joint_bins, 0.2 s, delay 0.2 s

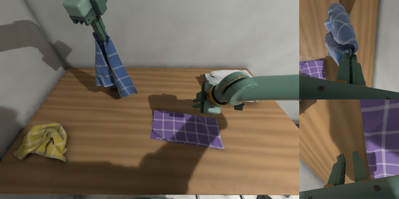R joints 112 54 -120 124 73 -62 17, 505 -204 867, 45 16 -88, -89 15 -42, 16. L joints 124 31 -91 81 133 -109 -22, 601 155 1113, 27 -7 -96, 91 -31 28, 2. Torso joints 255. Base. Head 0 50. Camera 179 0 1285, 64 0 -77, 0 -100 0

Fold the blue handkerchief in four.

128 128 128 128 128 128 128 37 130 122 132 125 133 120 114 1 128 128 128 128 128 128
